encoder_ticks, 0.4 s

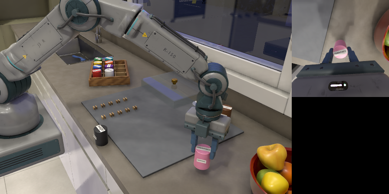R joints 51 47 6 77 -5 56 -68, 475 -454 85, 0 0 -100, 40 -92 0, 45. Torso joints 613. Base. Camera 12 -847 563, 49 74 -46, 83 -56 0
2634,2582,2120,2923,1989,2689,1273,45,613,0,0,2048

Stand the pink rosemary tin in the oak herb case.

2634,2565,2121,2915,1991,2715,1272,35,613,0,0,2048
